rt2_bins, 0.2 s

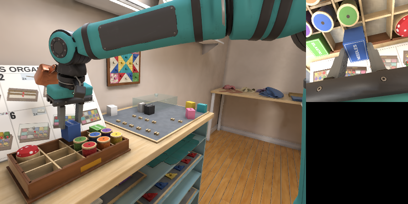R 738 -28 952, 19 -8 -98, 37 93 0, 38. Camera 365 355 1136, 27 -94 -22, -96 -28 4

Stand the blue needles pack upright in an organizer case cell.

0 128 128 125 128 128 128 179
